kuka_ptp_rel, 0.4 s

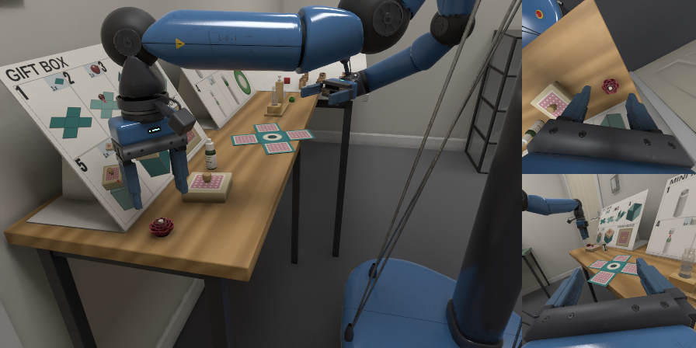R joints 44 -12 73 86 -98 61, 368 -186 81, 57 82 0, 82 -57 0, 94. L joints 22 26 68 0 -94 -62, 553 412 80, 0 0 -100, 64 77 0, 64. Torso joints 765. Base. Camera 276 847 354, 22 -86 -45, -97 -24 -2

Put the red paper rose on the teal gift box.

L: PTP_REL {A1 0.04, A2 0.35, A3 -2.09, A4 0.00, A5 1.73, A6 -2.12}
L: GRIP(67.0)
